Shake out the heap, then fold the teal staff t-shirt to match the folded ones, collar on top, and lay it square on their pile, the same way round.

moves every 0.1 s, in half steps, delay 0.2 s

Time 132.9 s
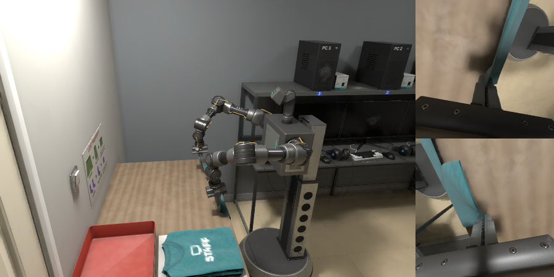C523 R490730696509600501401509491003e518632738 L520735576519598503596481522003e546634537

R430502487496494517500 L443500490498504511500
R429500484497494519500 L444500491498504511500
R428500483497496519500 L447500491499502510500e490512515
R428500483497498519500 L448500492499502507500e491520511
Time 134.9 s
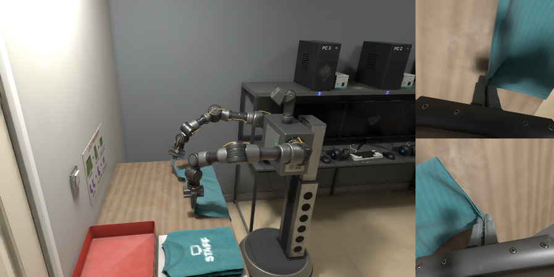C523 R437731683464593493409463483003e512643718 L484736570500600500599500517003e538640551

hold
hold
hold
hold
hold
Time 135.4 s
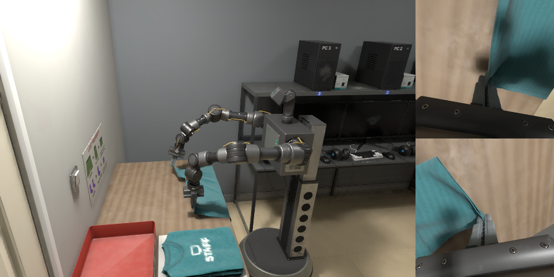C523 R437731684464593493409463483003e512643718 L484735570500600500599500517003e538640551

hold
hold
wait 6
B506500500
B516500500
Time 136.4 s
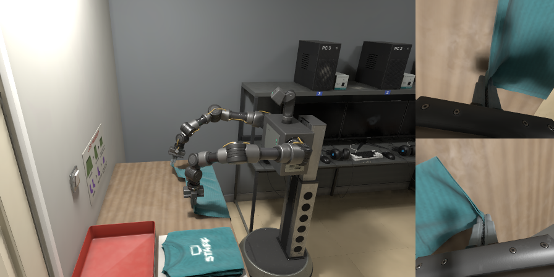C523 R437731684464593493409463483003e512643718 L484735570500600500599500517003e538640551

B527500500
B537500500
B546500501
B554500501
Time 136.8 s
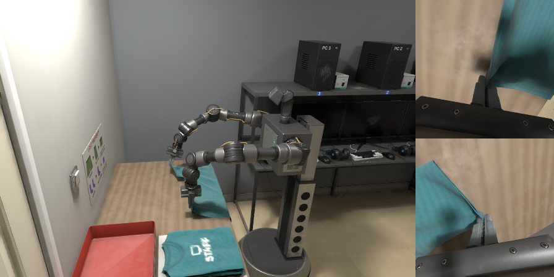C523 R432730683463593493409463483003e506643718 L478735569500600500599500517003e532640550

B559500501
B562500501
R498502499 B562500501
B561500500
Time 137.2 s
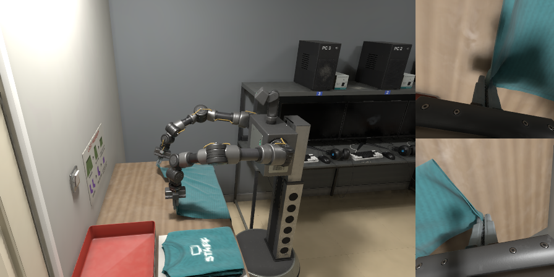C523 R409730679464593493409463483003e484643714 L456735565500600500598500517003e510640547

B558500500
B552500501
B544500501
B535500500
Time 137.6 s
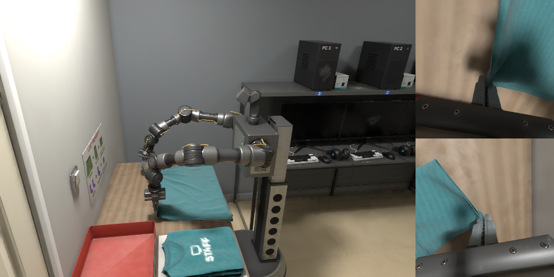C523 R383731674464593493409463483003e458643709 L430736561500600500598499518003e484640542

B525500500
B513500500
hold
hold
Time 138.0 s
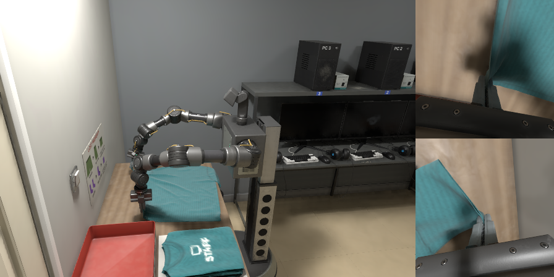C523 R367731671464593493408464483003e442643707 L414736558501600500598499518003e469640540

hold
hold
L497502500
hold
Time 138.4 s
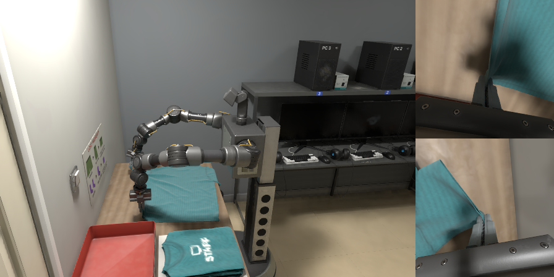C523 R367730671464593493409463483003e441643707 L414735558500600500598500518003e468640539

hold
hold
hold
hold
